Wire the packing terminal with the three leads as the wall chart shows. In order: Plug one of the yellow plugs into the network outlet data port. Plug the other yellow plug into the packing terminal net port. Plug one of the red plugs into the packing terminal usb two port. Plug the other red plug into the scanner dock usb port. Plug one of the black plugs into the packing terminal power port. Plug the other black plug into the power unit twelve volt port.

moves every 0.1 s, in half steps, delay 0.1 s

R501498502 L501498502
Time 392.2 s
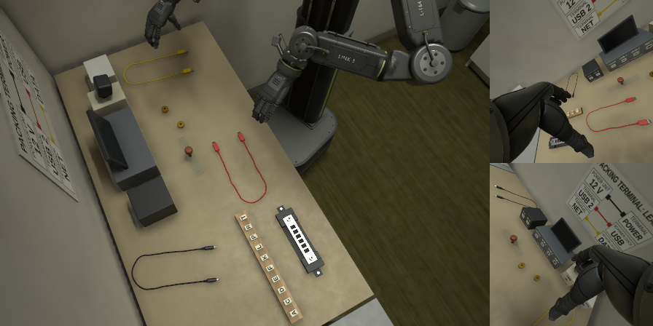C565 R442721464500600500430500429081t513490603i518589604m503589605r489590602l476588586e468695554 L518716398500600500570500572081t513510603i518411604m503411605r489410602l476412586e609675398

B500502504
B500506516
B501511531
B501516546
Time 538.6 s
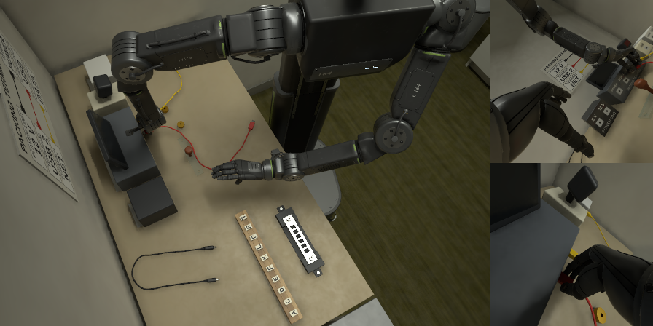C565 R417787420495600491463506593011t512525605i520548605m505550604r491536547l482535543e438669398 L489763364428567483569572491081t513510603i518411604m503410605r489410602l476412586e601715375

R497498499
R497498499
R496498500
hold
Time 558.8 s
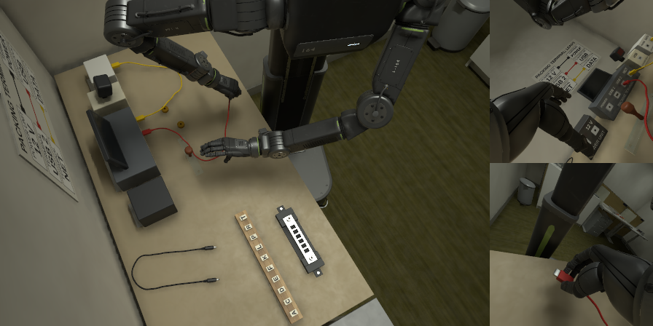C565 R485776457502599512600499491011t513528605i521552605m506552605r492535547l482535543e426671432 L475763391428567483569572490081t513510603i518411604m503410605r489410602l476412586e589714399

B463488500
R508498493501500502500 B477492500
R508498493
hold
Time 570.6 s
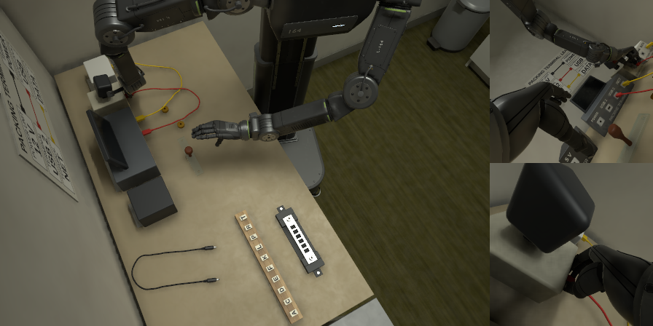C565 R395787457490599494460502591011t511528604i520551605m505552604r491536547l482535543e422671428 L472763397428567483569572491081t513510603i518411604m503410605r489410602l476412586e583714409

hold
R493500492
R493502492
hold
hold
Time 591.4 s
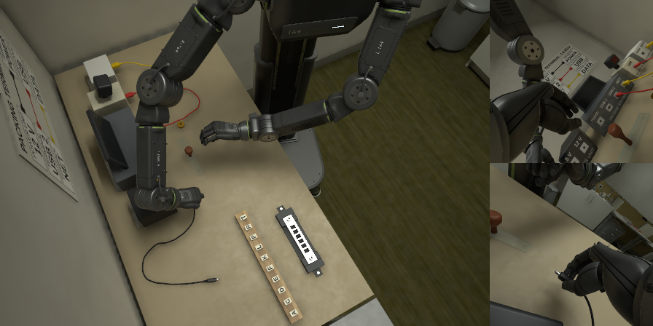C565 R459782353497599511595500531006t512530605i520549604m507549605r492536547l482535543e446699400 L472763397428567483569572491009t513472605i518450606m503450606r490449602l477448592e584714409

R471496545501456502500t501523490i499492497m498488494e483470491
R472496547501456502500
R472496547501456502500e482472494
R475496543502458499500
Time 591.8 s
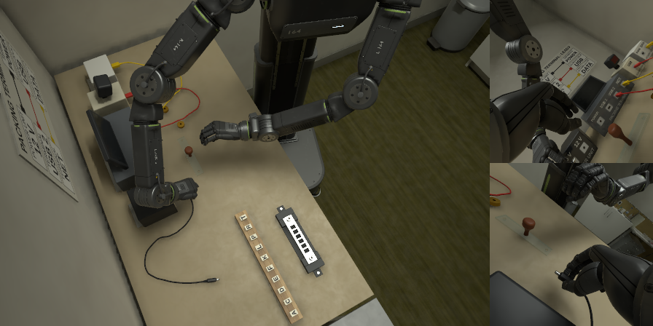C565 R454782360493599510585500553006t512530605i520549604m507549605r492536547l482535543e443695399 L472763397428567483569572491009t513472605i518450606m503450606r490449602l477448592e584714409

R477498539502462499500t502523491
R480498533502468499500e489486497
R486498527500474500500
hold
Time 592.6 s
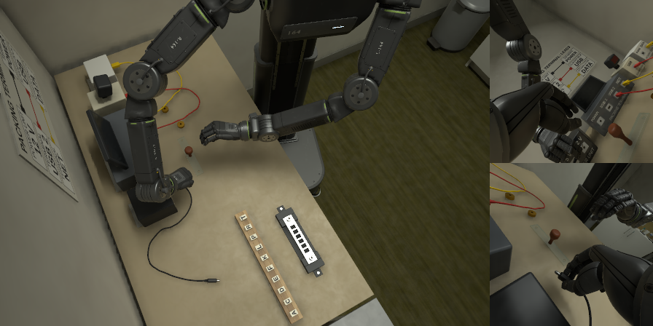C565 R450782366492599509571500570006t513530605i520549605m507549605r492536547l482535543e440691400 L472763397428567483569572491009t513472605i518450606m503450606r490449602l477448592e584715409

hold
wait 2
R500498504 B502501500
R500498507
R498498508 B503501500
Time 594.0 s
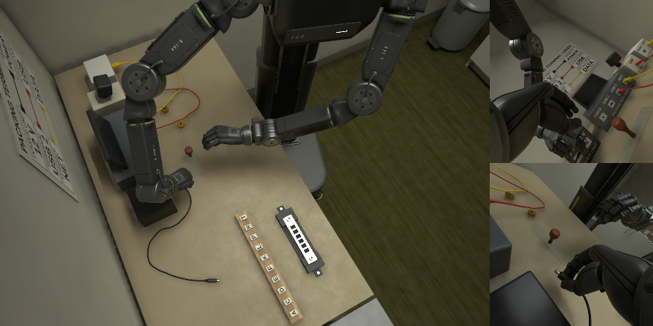C565 R450782366492599509571500570006t514530605i520549605m508549605r492536547l482535543e440689397 L474763392428567483569572491009t513472605i518450606m503450606r490449602l477448592e586714403

R490498527 B510503500
R489498528 B510504500
R487498529 B511504500
R486498532 B512504500
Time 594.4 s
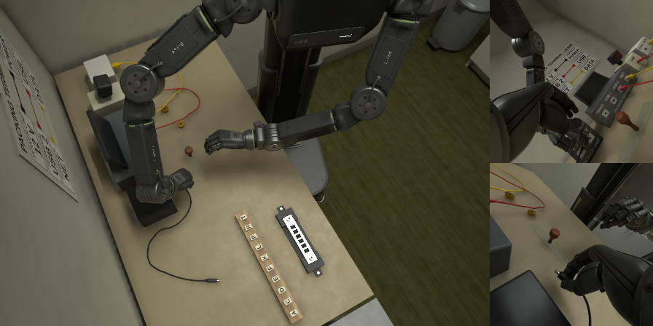C565 R451782365492599509571500570006t514530605i520549605m508549605r492536547l482535543e440688396 L476763388428567483569572491009t513472605i518450606m503450606r490449602l477448592e589715399

R485498533 B512504500
R485498533 B512504500
R484498535 B513504500
R483496538 B514504500
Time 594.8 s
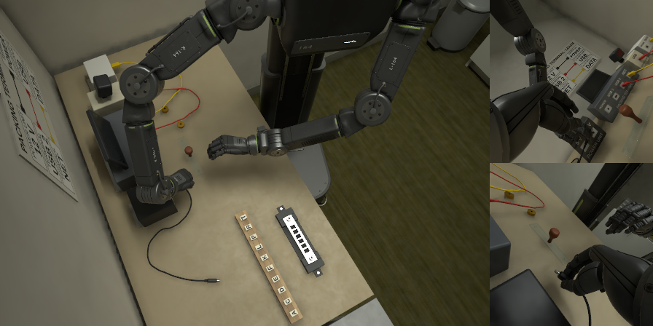C565 R451782365492599509571500570006t514530605i520549605m508549605r492536547l482535543e440686394 L479763383428567483569572491009t513472605i518450606m503450606r490449602l477448592e591714394

R485498537 B515504500
R483498538t503523490i498493497m496486492 B515505500
R483498538 B515505500
R481498542 B515505500
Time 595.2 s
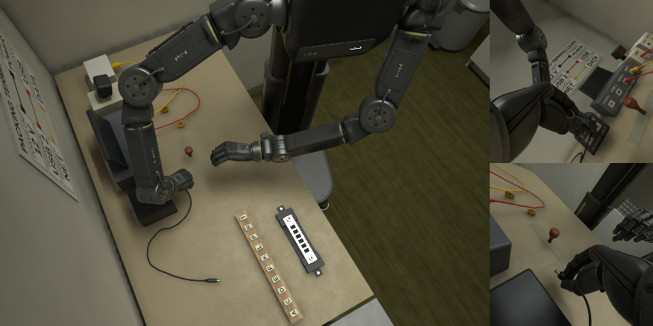C565 R451782365492599509571500570006t515530605i520551605m503547604r492536547l482535543e440684391 L482763377428567483569572491009t513472605i518450606m503450606r490449602l477448592e594714388

R482498544t501523490i499490497m502490495 B516505500
R479498543m503492496 B516505500
R479498543 B516505500
R479498543t498522490i498489496m500490494 B516505500
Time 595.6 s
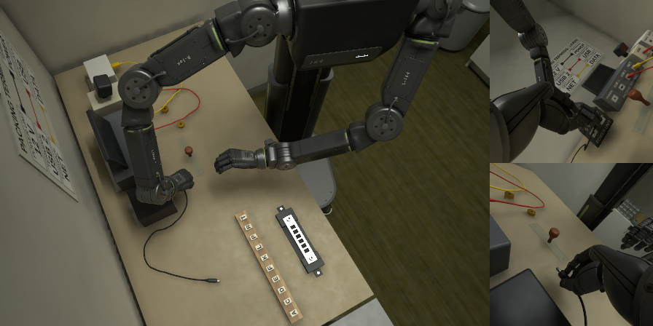C565 R451782365492599509571500570006t517531605i520551605m506547604r492536547l482535543e441681387 L485763370428567483569572491009t513472605i518450606m503450606r490449602l477448592e597714382

R480498545 B517506499
R480498545 B517506499
R480496545 B517505500
R480498545t497522491m498489494 B517505501
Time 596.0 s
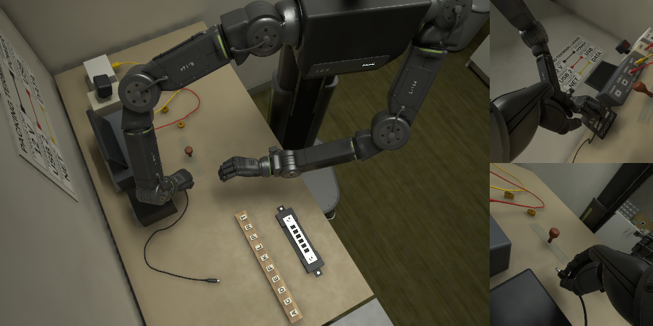C565 R451782365492599509571500570006t516531605i520551605m506548604r492536547l482535543e443678384 L488763365428567483569572491009t513472605i518450606m503450606r490449602l477448592e601714375

R478498546 B517506500
R480498545 B517506500
R481496546 B517505500
R480498545 B517505500
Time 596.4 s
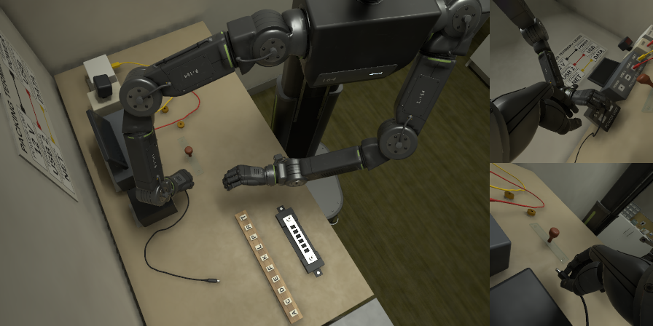C565 R451782365492599508571500570006t515530605i520551605m505548604r492536547l482535543e445675379 L492763358428567483569572491009t513472605i518450606m503450606r490449602l477448592e604714368

R478498546 B517505500
R479498543 B517505500
R480498545 B516505500
R481498542 B516506500
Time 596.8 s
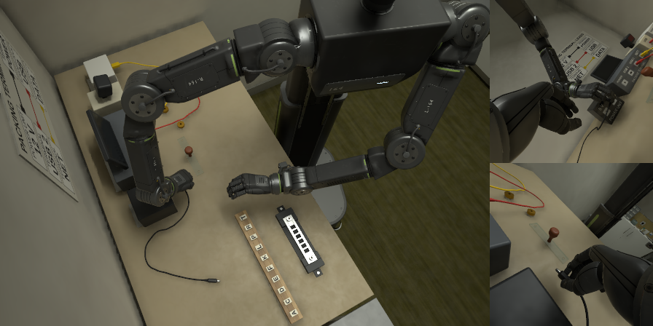C565 R451782364492599509571500570006t515530605i520551605m505548604r492536547l482535543e447673374 L495763351428567483569572491009t513472605i518450606m503450606r490449602l477448592e607714362

R482498544t497522490 B516506500
R481498542 B516505500
R481498542 B515504500
R480498540i499491497 B515504500
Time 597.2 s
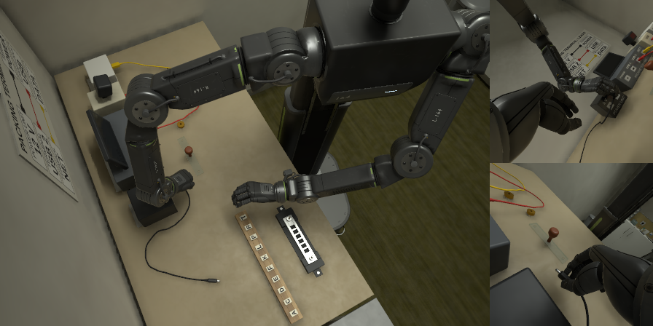C565 R451782365492599509571500570006t513530605i520550605m505548604r492536547l482535543e450671369 L499763345428567483569572491009t513472605i518450606m503450606r490449602l477448592e611714355

R482498539 B514505500
R483498538 B514505500
R485496537 B513504500
R485498537 B513504499
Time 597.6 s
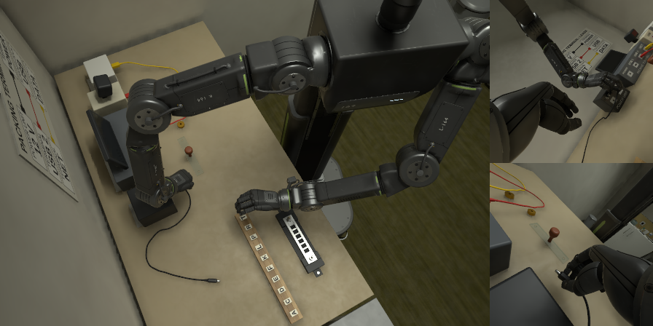C565 R451782365492599509571500570006t513530605i520550605m505548604r492536547l482535543e452670365 L501763339428567483569572491009t513472605i518450606m503450606r490449602l477448592e614714350

R483498534 B512504500
R486498534 B512504500
R488498531 B512504500
R489498528 B511504500
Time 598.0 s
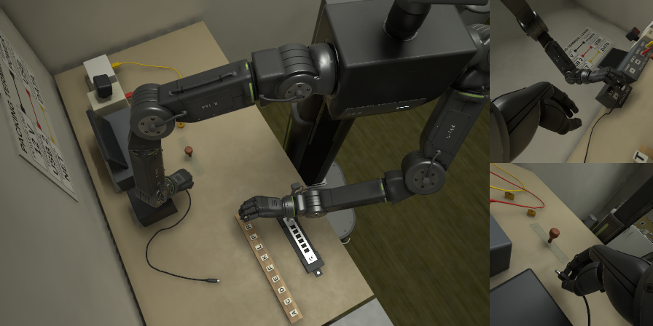C565 R450782365492599509571500570006t513530605i520550605m505548604r492536547l482535543e454669361 L503763334428567483569572491009t513472605i518450606m503450606r490449602l477448592e616714345

R489498528 B510503500
R489498528 B509503500
R488498526 B509503500
R488498523 B508502500
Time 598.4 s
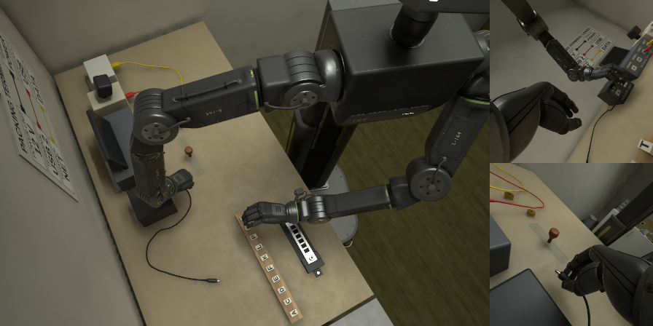C565 R451782365492599509571500570006t513530605i520550605m505548604r492536547l482535543e456669358 L506763330428567483569572491009t513472605i518450606m503450606r490449602l477448592e618714341

R492498521t500522491 B507502500
R492498519 B506502500
R494498518 B506502500
R496498516 B505502500
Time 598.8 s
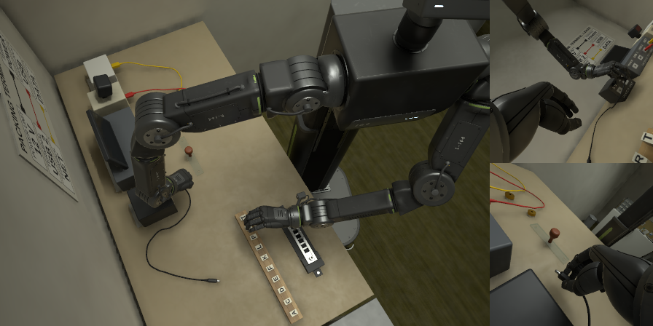C565 R450782365492599509571500570006t513530605i520550605m505548604r492536547l482535543e457668355 L507763327428567483569572491009t513472605i518450606m503450606r490449602l477448592e619714338

R497498514 B504501500
R497498511 B503501500
R496498509 B503501500
hold
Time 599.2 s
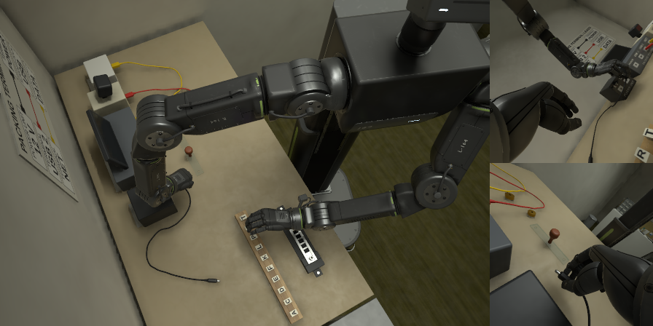C565 R450782365492599509571500570006t513530605i520550605m505548604r492536547l482535543e458668354 L508763326428567483569572491009t513472605i518450606m503450606r490449602l477448592e620714337

R500498504
hold
hold
hold
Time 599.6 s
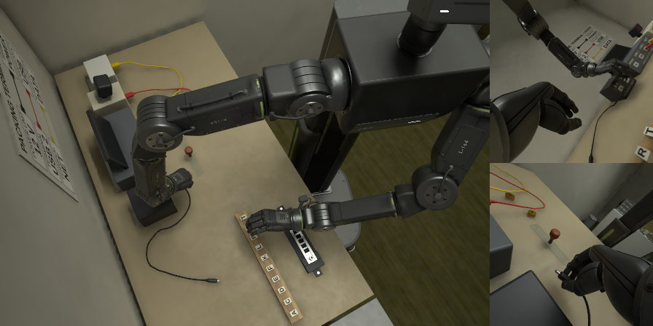C565 R450782366492599509571500570006t513530605i520550605m505548604r492536547l482535543e458668354 L508763326428567483569572491009t513472605i518450606m503450606r490449602l477448592e620714337

hold
R501498506500494500500
R501500509500488500500t501523491
R499500514500480500500
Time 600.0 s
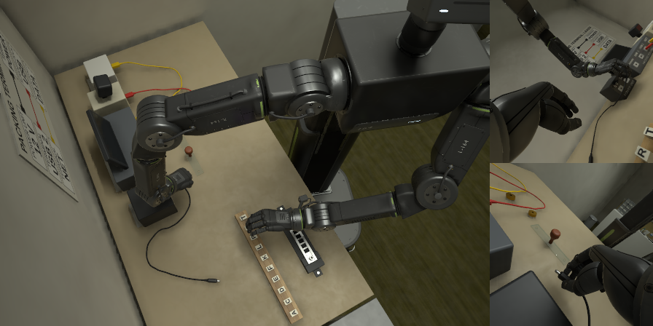C565 R450782366492599509570500572006t513530605i520550605m505548604r492536547l482535543e458668354 L508763325428567483569572491009t513472605i518450606m503450606r490449602l477448592e620714337

R498502520500472500500
R497502525500464500500
R496502528500460500500
R497502530500456500500
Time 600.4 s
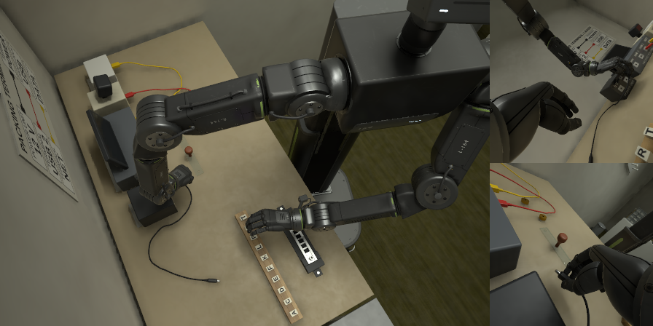C565 R449783369490599507556500583006t513530605i520550605m505548604r492536547l482535543e458668354 L508763326428567483569572491009t513472605i518450606m503450606r490449602l477448592e620714337

R497502530498456501500
R497502530498456501500
R497504530498456501500
R497504530501454502500
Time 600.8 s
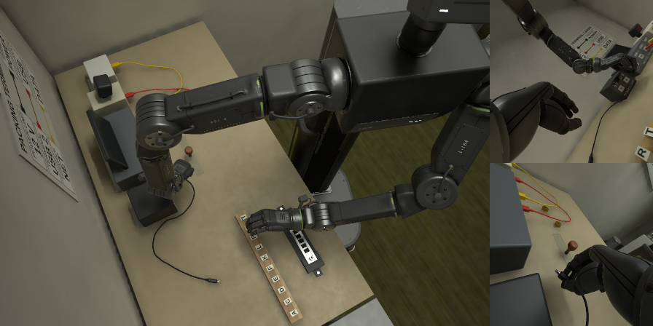C565 R448783373489599504535500594006t513530605i520550605m505548604r492536547l482535543e457667355 L508763326428567483569572491009t513472605i518450606m503450606r490449602l477448592e620714337

R497504530501454502500
R497504530501454502500
R497506530500456500500
R497506530500456500500
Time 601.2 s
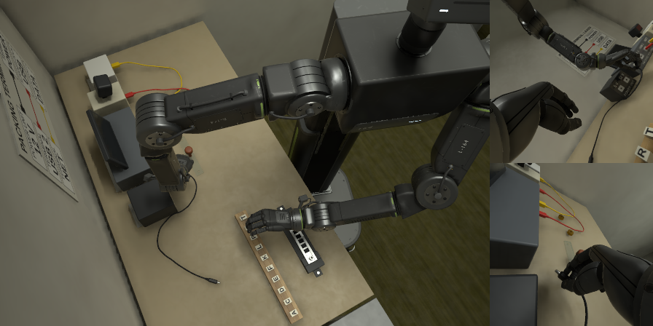C565 R447784378487599502511500599006t513530605i520550605m505548604r492536547l482535543e457668355 L508763326428567483569572491009t513472605i518450606m503450606r490449602l477448592e620714337

R497506530500456500500
R496508528500456500500
R496508528500454500500
R496508528500454500500
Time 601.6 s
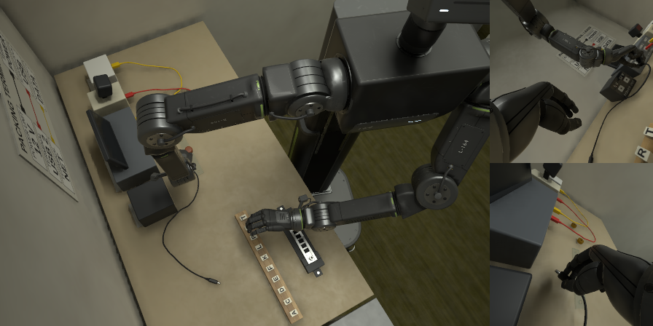C565 R446786382488599499488500599006t513530605i520550605m505548604r492536547l482535543e458669356 L508763326428567483569572491009t513472605i518450606m503450606r490449602l477448592e620714337

R497508530500454500500
R498508527500458500500
R497506525500462500500
R496504521500468500500
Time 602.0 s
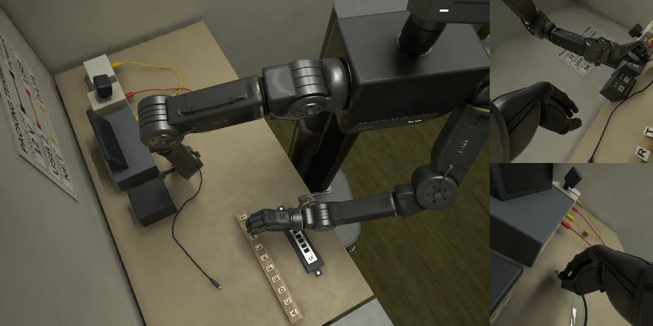C565 R445787386489599496463499593006t513530605i520550605m505548604r492536547l482535543e458671357 L508763326428567483569572491009t513472605i518450606m503450606r490449602l477448592e620714337

R499502517498476501500
R500502512498484501500
hold
hold
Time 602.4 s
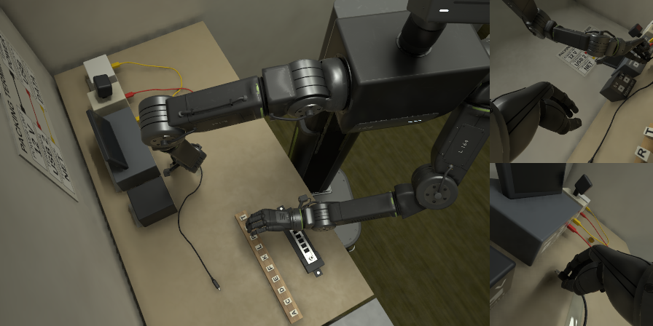C565 R445788388489599495455500589006t513530605i520550605m505548604r492536547l482535543e458672358 L508763326428567483569572491009t513472605i518450606m503450606r490449602l477448592e620714337

R501498502
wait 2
R495498503
R489498504500498500500
R481496507
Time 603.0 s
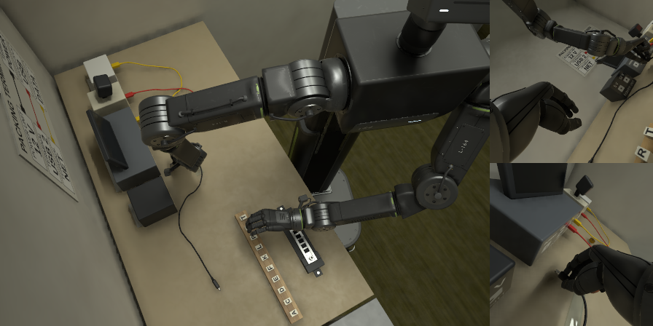C565 R445788388489599494454500589006t513530605i520550605m505548604r492536547l482535543e458672358 L508763326428567483569572491009t513472605i518450606m503450606r490449602l477448592e620714337

R475496508502496499500
R468496512502496499500
R463496513502494499500t502523490i498490496
R462496514502494499500
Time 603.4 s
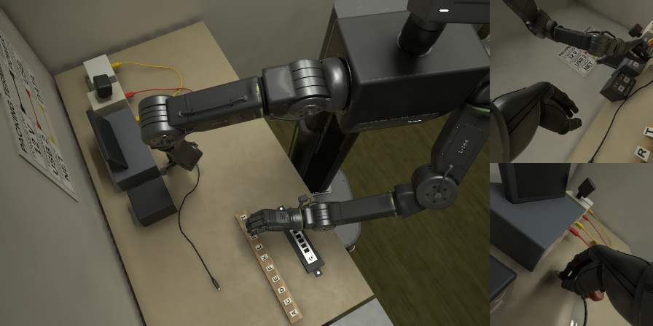C565 R441787389489599495453499588006t513530605i520550605m505548604r492536547l482535543e458672358 L508763326428567483569572491009t513472605i518450606m503450606r490449602l477448592e620714337

R463498513502494499500
R472498512
R479498508
R489498504500498500500
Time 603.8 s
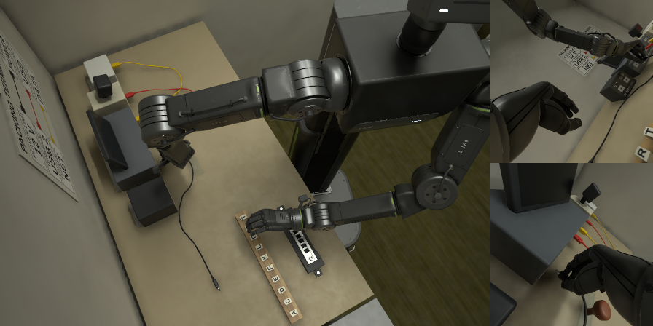C565 R435787391490599496450499587006t513530605i520550605m505548604r492536547l482535543e458672358 L508763326428567483569572491009t513472605i518450606m503450606r490449602l477448592e620714337

R495498503
hold
hold
hold
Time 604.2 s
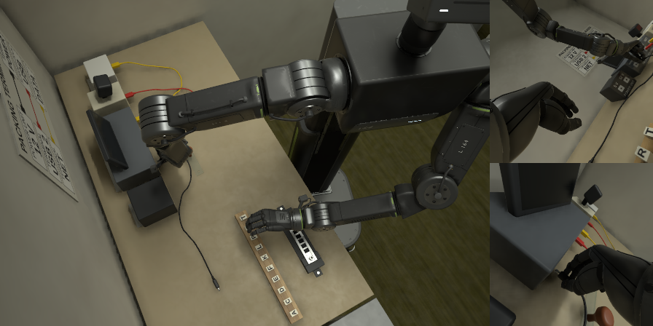C565 R434787391490599496450499586006t513530605i520550605m505548604r492536547l482535543e458672358 L508763326428567483569572491009t513472605i518450606m503450606r490449602l477448592e620714337

hold
hold
R503500501
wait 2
R501500502
R498500501500498500500
R497500502
R496500500500496500500
R496500500
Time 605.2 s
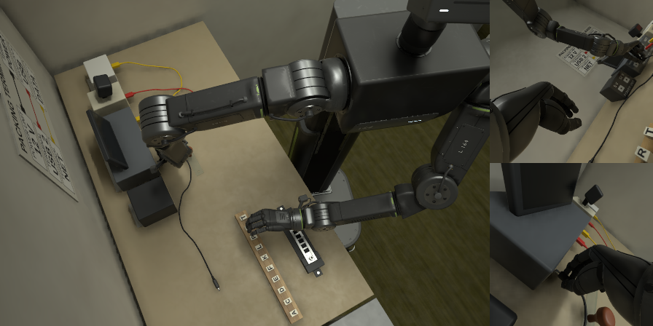C565 R433788391491599496449499586006t513530605i520550605m505548604r492536547l482535543e458673359 L508763326428567483569572491009t513472605i518450606m503450606r490449602l477448592e620714337

R496500500
hold
hold
hold
